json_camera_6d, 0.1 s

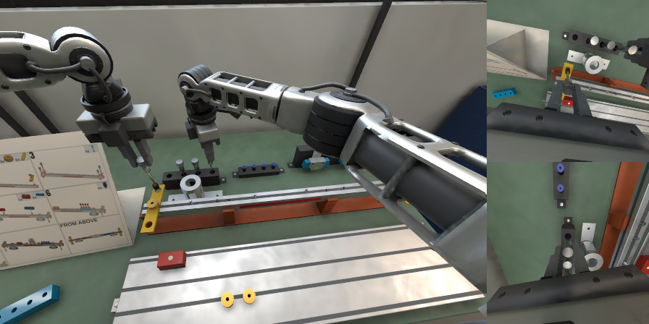R -100 -23 549, 0 70 72, 37 66 -65, 19. L -225 -4 413, 0 70 72, 99 -9 8, 19. Base. Head -7 46. Camera 506, 0 -70 -72
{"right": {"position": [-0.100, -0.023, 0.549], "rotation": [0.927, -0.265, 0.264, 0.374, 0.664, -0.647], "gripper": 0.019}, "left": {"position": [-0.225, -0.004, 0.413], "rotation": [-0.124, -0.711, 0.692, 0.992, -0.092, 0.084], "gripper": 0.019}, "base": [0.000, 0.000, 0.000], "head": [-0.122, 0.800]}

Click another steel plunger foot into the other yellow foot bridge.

{"right": {"position": [-0.099, -0.047, 0.524], "rotation": [0.928, -0.265, 0.263, 0.374, 0.664, -0.648], "gripper": 0.000}, "left": {"position": [-0.225, -0.004, 0.413], "rotation": [-0.124, -0.711, 0.692, 0.992, -0.092, 0.084], "gripper": 0.000}, "base": [0.000, 0.000, 0.000], "head": [-0.121, 0.800]}
